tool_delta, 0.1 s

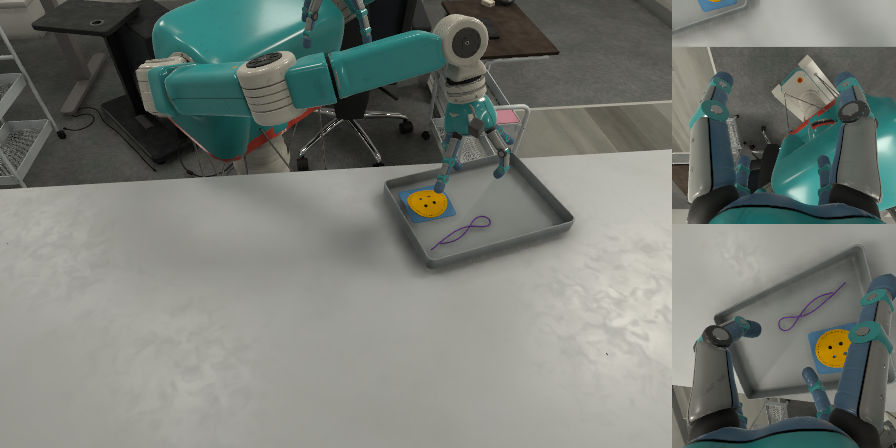R 234 506 590, 26 92 -29, -59 39 70, 67, tips 0 -40 121, 96 0 109, 0 40 121, -94 0 111. L -6 359 812, 0 100 0, -65 0 -76, 126, tips 0 73 123, 73 0 123, 0 -73 123, -73 0 123. Camera 621, -1 74 68, 100 1 0

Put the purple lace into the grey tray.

R508505474500500500502t500499501i501500499m500501500r497500497 L500500500
